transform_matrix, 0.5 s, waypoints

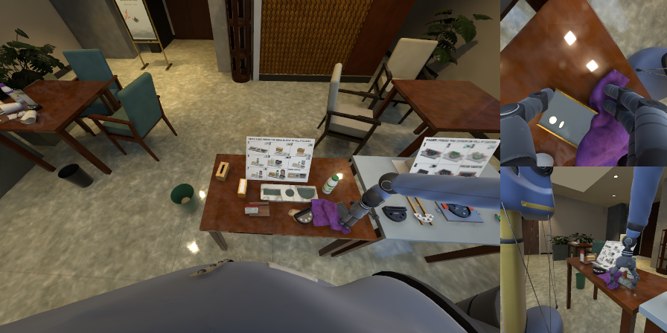R 505 -535 786, -4 3 -100, -74 67 5, 89, tips 0 -65 176, 15 46 178, -15 47 178. Base. Camera 128 -4 1742, 60 5 -80, 8 -100 -1
matrix: -0.674 -0.738 -0.042 0.505 -0.739 0.673 0.027 -0.535 0.008 0.049 -0.999 0.786; gripper: 0.089; thumb: 0.000 -0.065 0.176; index: 0.015 0.046 0.178; middle: -0.015 0.047 0.178
base: 0.000 0.000 0.000

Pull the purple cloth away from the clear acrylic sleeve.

matrix: -0.610 -0.791 -0.047 0.503 -0.792 0.610 0.029 -0.527 0.005 0.055 -0.998 0.784; gripper: 0.063; thumb: 0.000 -0.050 0.176; index: 0.015 0.042 0.178; middle: -0.015 0.043 0.178
